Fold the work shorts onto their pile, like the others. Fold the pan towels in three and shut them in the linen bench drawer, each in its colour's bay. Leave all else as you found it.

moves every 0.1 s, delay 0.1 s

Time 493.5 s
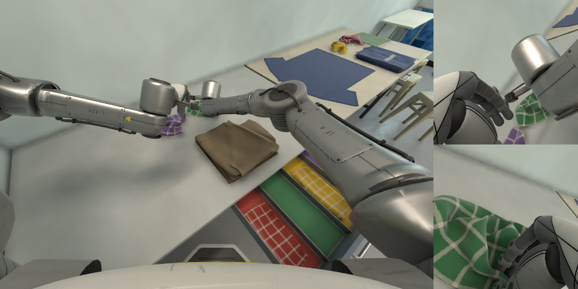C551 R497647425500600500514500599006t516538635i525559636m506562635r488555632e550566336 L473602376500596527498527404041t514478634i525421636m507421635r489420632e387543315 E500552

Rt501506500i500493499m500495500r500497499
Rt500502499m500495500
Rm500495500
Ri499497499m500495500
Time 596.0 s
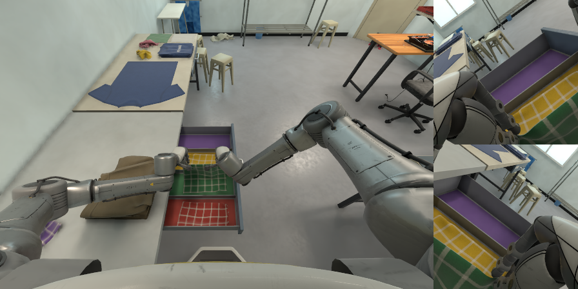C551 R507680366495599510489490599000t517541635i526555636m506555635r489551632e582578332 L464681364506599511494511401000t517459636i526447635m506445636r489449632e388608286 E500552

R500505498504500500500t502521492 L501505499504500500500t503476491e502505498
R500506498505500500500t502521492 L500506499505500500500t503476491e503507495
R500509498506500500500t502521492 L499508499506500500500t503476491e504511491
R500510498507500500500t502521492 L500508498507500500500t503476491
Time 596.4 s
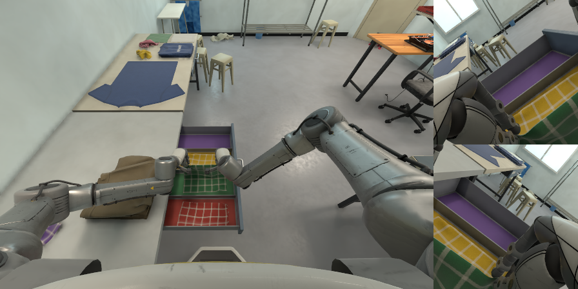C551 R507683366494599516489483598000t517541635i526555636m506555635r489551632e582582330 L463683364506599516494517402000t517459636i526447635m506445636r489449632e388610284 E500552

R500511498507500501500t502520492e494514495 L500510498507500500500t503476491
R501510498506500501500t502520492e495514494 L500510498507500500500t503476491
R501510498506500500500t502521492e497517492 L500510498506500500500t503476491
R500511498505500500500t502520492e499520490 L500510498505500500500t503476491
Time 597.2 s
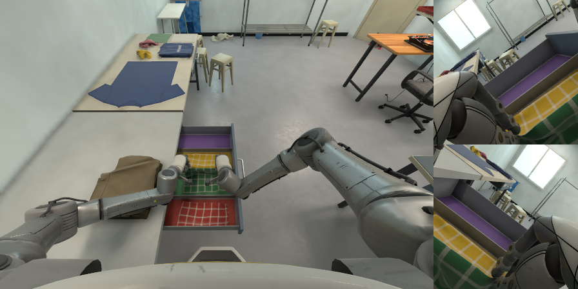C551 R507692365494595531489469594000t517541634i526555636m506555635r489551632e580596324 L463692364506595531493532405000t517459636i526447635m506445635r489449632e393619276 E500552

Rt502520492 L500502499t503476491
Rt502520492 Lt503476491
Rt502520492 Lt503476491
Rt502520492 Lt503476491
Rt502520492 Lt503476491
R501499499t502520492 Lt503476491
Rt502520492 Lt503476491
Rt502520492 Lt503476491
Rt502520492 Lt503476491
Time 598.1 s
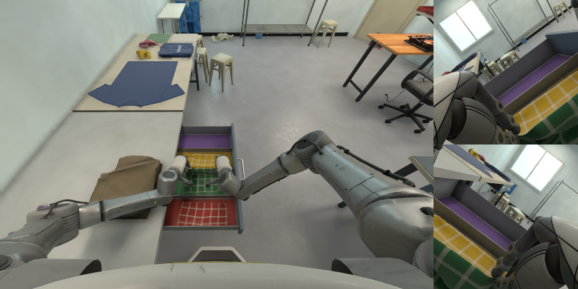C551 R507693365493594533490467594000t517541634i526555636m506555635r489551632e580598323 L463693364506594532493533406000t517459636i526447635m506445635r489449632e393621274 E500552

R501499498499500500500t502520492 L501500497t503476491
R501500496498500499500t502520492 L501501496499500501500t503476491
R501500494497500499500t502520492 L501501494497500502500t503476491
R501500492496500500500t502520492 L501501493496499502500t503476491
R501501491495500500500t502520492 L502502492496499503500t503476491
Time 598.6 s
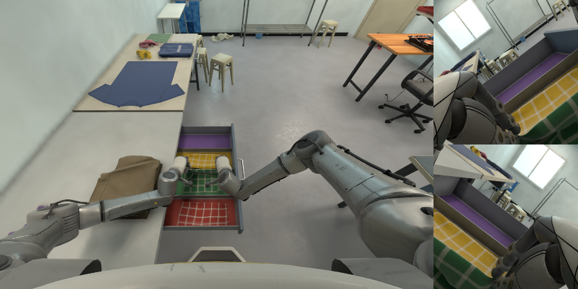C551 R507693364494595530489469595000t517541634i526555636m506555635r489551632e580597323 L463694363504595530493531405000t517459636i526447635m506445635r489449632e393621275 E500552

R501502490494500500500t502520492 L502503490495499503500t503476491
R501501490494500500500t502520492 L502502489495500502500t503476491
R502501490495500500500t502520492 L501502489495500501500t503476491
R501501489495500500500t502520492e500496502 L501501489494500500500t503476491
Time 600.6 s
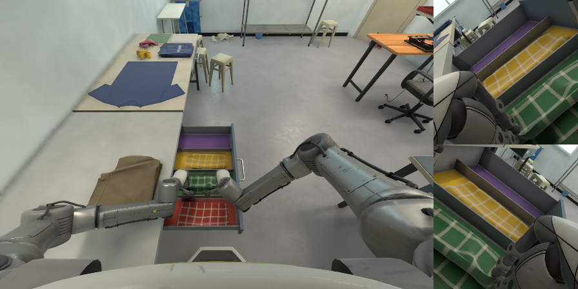C551 R508701344495600504489496599000t517541634i526555636m506555635r489551632e583599321 L464702343501600505493505400000t517459636i526447635m506445635r489449632e391619273 E500552

Rt502520492 Lt503476491
Rt502520492 Lt503476491
Rt502520492 Lt503476491
Rt502520492 Lt503476491
Rt502520492 Lt503476491
Rt502520492 Lt503476491
Rt502520492 Lt503476491
R501500499t502520492 L500499498t503476491
R501501498t502520492 L500500498t503476491
R500503498499499500500t502520492e496499501 L500501497t503476491
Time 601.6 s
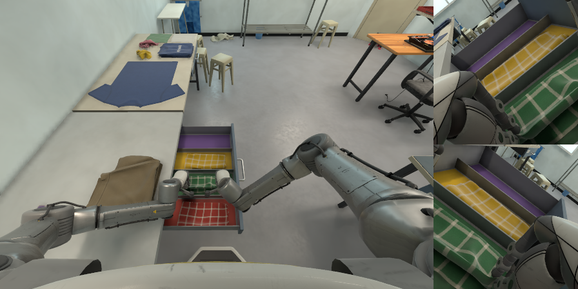C551 R508702344495600503489496599000t517541634i526555636m506555635r489551632e583599321 L464703342501600504493504400000t517459636i526447635m506445635r489449632e391620273 E500552

R499504498t502520492e495500501 L500502495499500500500t503476491
R499505497t502520492e496502499 L499504494t503476491
R500506496499500500500t502520492 L499506495498500501500t503476491
R500506497t502520492 L500506496t503476491
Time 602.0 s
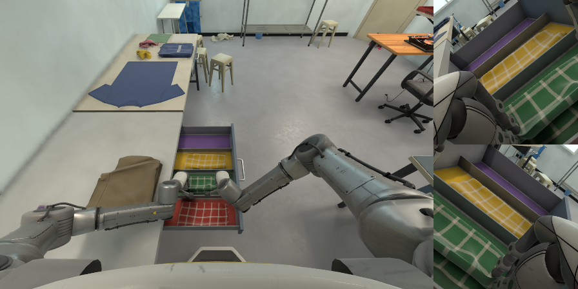C551 R507704343495600502488497599000t517541634i526555636m506555635r489551632e581600321 L464704341501600503493503400000t517459636i526447635m506445635r489449632e391620272 E500552

R500505498499500500500t502520492 L501505497499500500500t503476491
R500504498499500500500t502520492 L501503497499500500500t503476491
R501503498499500500500t502520492 L500502498499500500500t503476491
Rt502520492 L500501499t503476491
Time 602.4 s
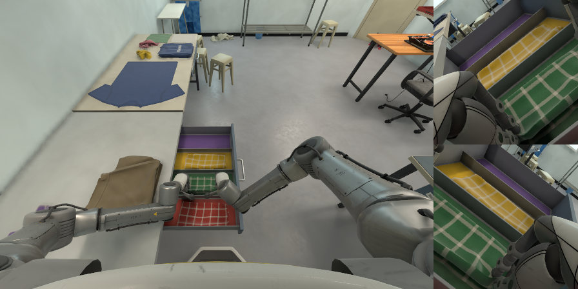C551 R507707342495600500488499599000t517541634i526555636m506555635r489551632e581602320 L464707340501600501494501400000t517459636i526447635m506445635r489449632e392621272 E500552

Rt502520492 Lt503476491
Rt502520492 Lt503476491
Rt502520492 Lt503476491
Rt502520492 Lt503476491
Rt502516494i497492497m500498498r500503500 Lt502481493i497507497m500503498r500497500
Rt500504498i499503500m501507500r500508500 Lt500495496i499494501m501494499r500492500
Rt499492500i499513501m501514501r500517500 Lt499507498i499486500m501486500r500482500
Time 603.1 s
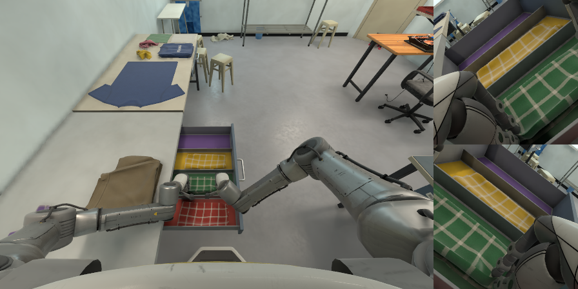C551 R507707342495600500488500599000t517541634i526555636m506555635r489552631e581602320 L464708340501600500493501400000t517459636i526447635m506445635r489449631e392621272 E500552

Rt498488500i500515500m500513500 Lt498510499i500484501m500485500r500486500
Rt498487501i499516500m500510500r500508499 Lt498512501i499485500r500492499
Rt499494500i499506499r500506500 Li500492499m500496500r500494500
Lt500502500r500496500
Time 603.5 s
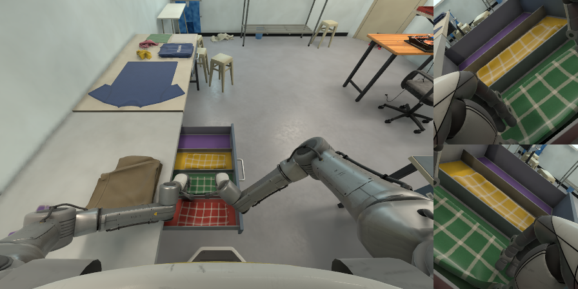C551 R507707342495600500488500599022t515532634i525570636m506569635r489568631e581602320 L464708340501600500493501400021t516468634i525431636m506430635r489433631e392621272 E500552

Li500500499
hold
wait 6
R500500500
hold
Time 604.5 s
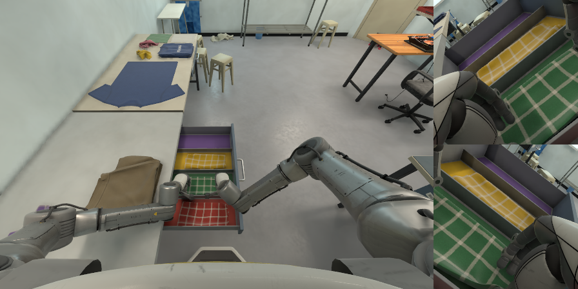C551 R507707342495600500488500599025t515530634i524572635m507572635r489572631e581602320 L464707340501600500493501400025t515470634i525429635m507429635r489429631e392621272 E500552

R500499499
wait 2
R501498499 L501498499
R502496500 L501497499
R502494500 L501496499
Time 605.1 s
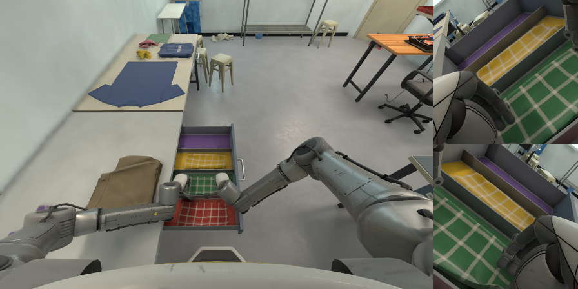C551 R507707342495600500488500599025t515530634i524572635m507572635r489572631e581602320 L464707340501600500493501400025t515470634i525429635m507429635r489429631e392621272 E500552

R502492499 L501494499
R501490498 L501492499
R501489499500501500500 L501491498
R501489499e502492505 L500491498
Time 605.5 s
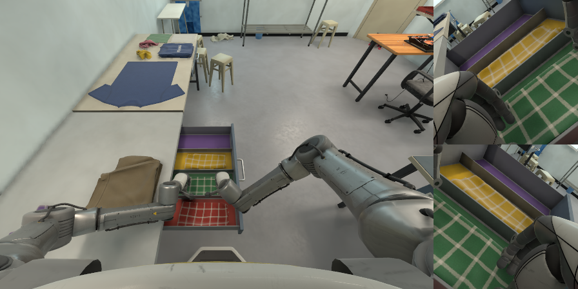C551 R507704342495600500489500599025t515530634i524572635m507572635r489572631e583600321 L464705339501600501493501400025t515470634i525429635m507429635r489429631e391620272 E500552

R501489498e501491506 L500490498
R500490497 L500490498
R500491498 L501490498
R500493498 L500491498
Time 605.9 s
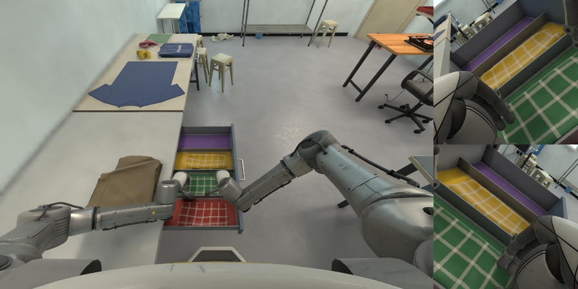C551 R508700342495600500489500599025t515530634i524572635m507572635r489572631e583597323 L464701339501600501493501400025t515470634i525429635m507429635r489429631e389619272 E500552

R501495498 L500493498e498496505
hold
hold
hold
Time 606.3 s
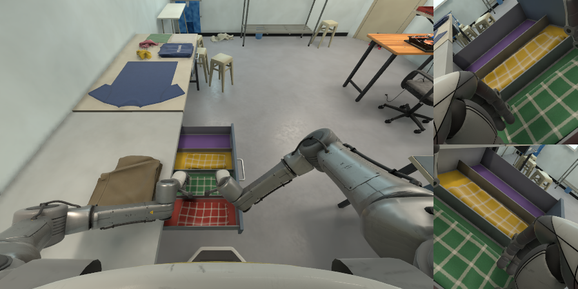C551 R508698341495600500489500599025t515530634i524572635m507572635r489572631e584596323 L464699339501600501494501400025t515470634i525429635m507429635r489429631e388617273 E500552

R500494499t500498500i500502500m500502500r500502500 L502493500t500502500i500498500m500498500r500497500
R500487499t499494500i500505500m500505500r500506500 L502486500t499506500i500494500m500494500r500494500
R501479499500500501500m500505500e505485507 L501478500
R501473499e506480509 L501472499
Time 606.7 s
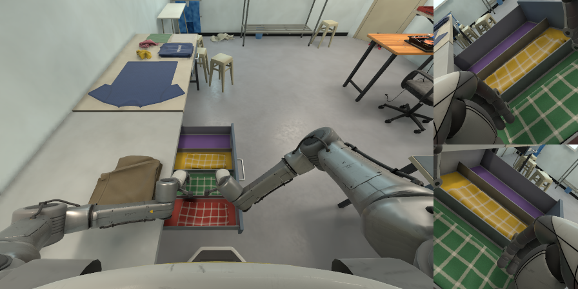C551 R508694341495600500489500599032t515527634i524575635m507575635r489575631e585593325 L464695339501600501494501400032t515473634i525425635m507425635r489424631e387615274 E500552

R501468500e507477510 L500466500
R501465501e507477509 L501463500499500501500
R501463500499499500500e507475509 L501462500
R502463500e507475508 L502463500500500501500
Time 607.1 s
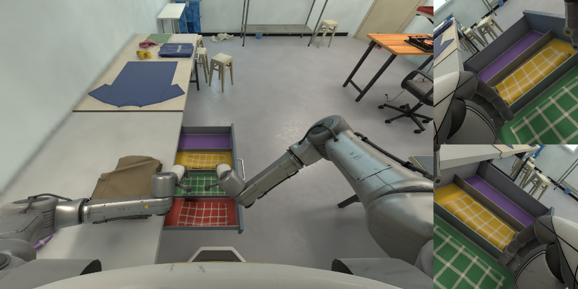C551 R508682341494600500489500599036t514524634i524576635m507577635r489578631e587586328 L464683339501600500494500400036t514475634i525423635m507423635r489423631e383611276 E500552

R504464501500500500500e508475507 L499463502
R508465504501500499500e509474506 L497464504501499500500
R511465506502500499500e512471505 L495464508501498499500
R514465508e515470503 L494465510501498499500
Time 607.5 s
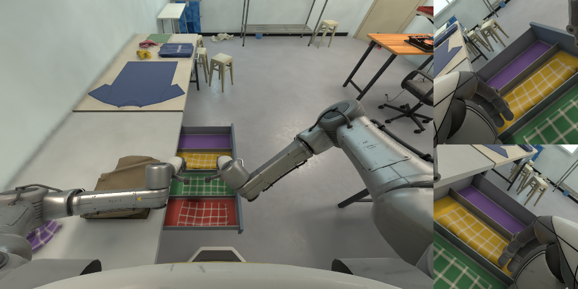C551 R509667343494600500489499599036t514524634i524576636m507577635r489578631e591575331 L463667340500600501494501400036t514476634i525423635m507423635r489423631e380605280 E500552

R518465511501500500500e519467501 L492466512501499499500
R520466514501500500500 L491468513501499499500
R522467515501500499500 L489468516501499500500
R523469515501500499500 L488469517502499500500
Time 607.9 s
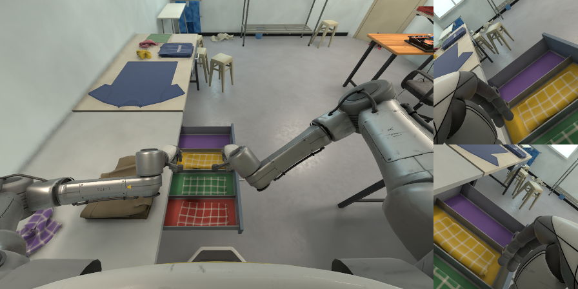C551 R516652348495600502489497599036t514524634i524576636m507577635r489578631e599561331 L460653345502600503496503400036t514476634i525423635m507423635r489423631e376596283 E500552

R522470516502500500500e521470493 L489469517502498499500e492476509
R521472516e518471493 L489470517501498499500
R521474517501500500500 L491471519501499499500
R521474517501500500500 L493472520501499499500
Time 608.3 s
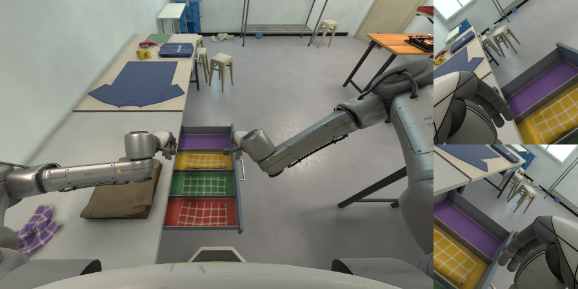C551 R525640355495600504489495599036t514524634i524576636m507577635r489578631e609548328 L454640353503600505499505400036t514476634i525423635m507423635r489423631e372586286 E500552

R522474518 L494473522502499500500
R523475519501500500500 L494475523502499500500
R524476521502500500500e515478487 L494476525
R524478520e514479487 L494478526501499499500
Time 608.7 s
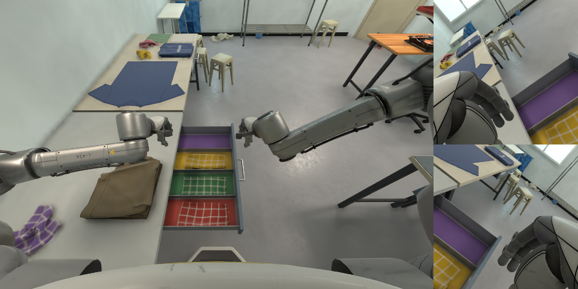C551 R534629363495600506489494599036t514524634i524576636m507577635r489578631e617538323 L451629363504600507500507400036t514476634i525423635m507423635r489423631e371579290 E500552

R521481518501500500500e511482489 L495481526
R518484516501500500500 L497484523501499500500
R514488512 L499487517502499500500
R509491508501500500500 L500491511
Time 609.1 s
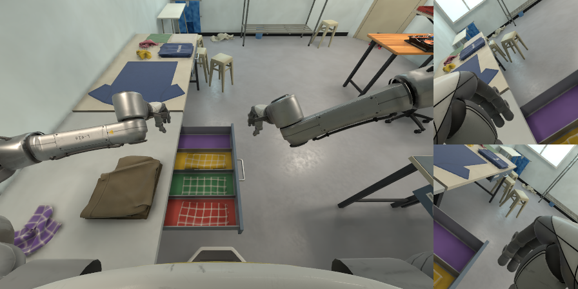C551 R543621372495600507489492599036t514524634i524576636m507577635r489578631e623531317 L449621374505600507501507400036t514476634i525423635m507423635r489423631e372574294 E500552

L501494505
R501498500
hold
hold
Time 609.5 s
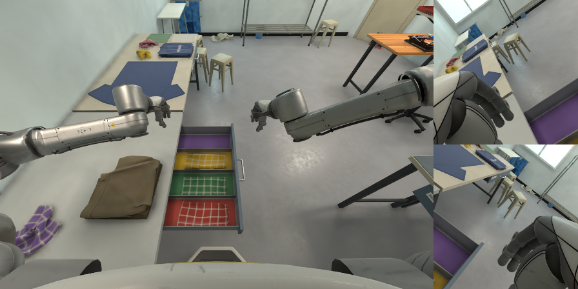C551 R545619374495600508488492599036t514524634i524576636m507577635r489578631e624529316 L449619377505600509502509400036t514476634i525423635m507423635r489423631e373573296 E500552

hold
L500500499
hold
L500500498
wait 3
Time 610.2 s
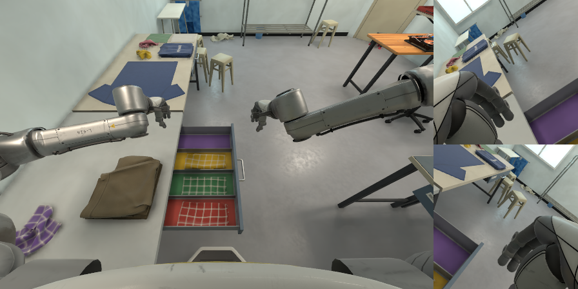C551 R545619374495600508489492599036t514524634i524576636m507577635r489578631e624529316 L449619377505599509502509400036t514476634i525423635m507423635r489423631e373573296 E500552

B500500502
B501500509
B502499518
B502498528
B503498537
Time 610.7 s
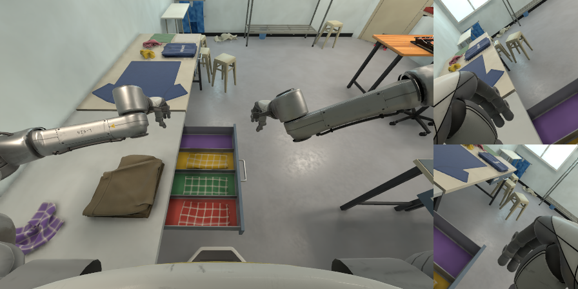C551 R545619375495600508489491599036t514524634i524576636m507577635r489578631e624529316 L449619377505599509502509400036t514476634i525423635m507423635r489423631e373573296 E500552

B504498546
B505498553
B505497561
B506497568
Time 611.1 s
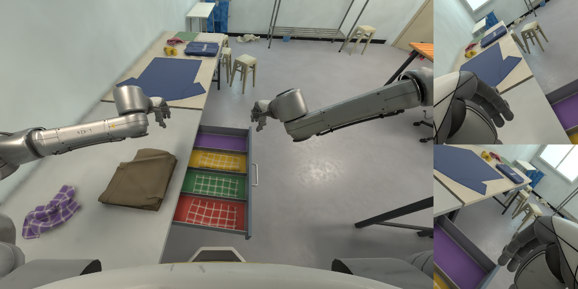C551 R545619375495600508489492599036t514524634i524576636m507577635r489578631e622529319 L449619377505599509502509400036t514476634i525423635m507423635r489423631e371573293 E500552

B506497573
B507497576
B507496580
B507496582
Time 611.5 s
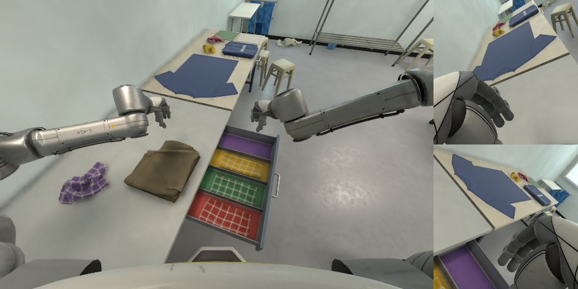C551 R545619374495600508489492599036t514524634i524576636m507577635r489578631e621529320 L449619377505599509502509400036t514476634i525423635m507423635r489423631e371573292 E500552

B507497582
B507497582
B507496580
B507496577
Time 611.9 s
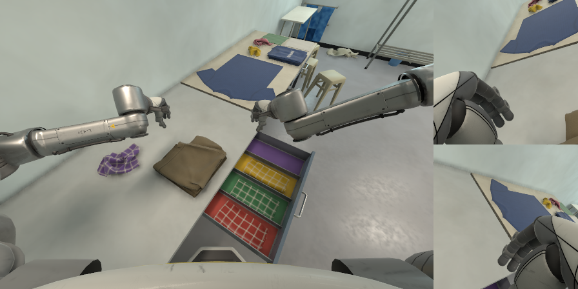C551 R545619374495600508489492599036t514524634i524576636m507577635r489578631e622529320 L449619377505599509502509400036t514476634i525423635m507423635r489423631e371573292 E500552

B507497572
B506497567
B505497561
B504498555
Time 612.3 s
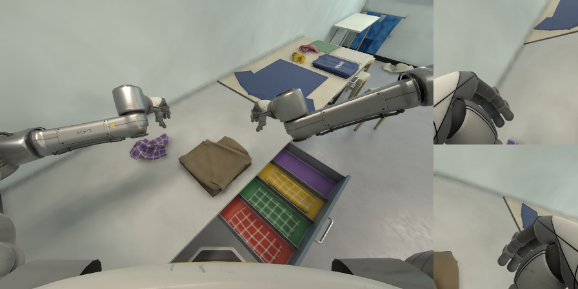C551 R545619374495600508489492599036t514524634i524576636m507577635r489578631e624529316 L449619377505599509502509400036t514476634i525423635m507423635r489423631e373573295 E500552

B504498546
B503498537
B503499528
B502499518
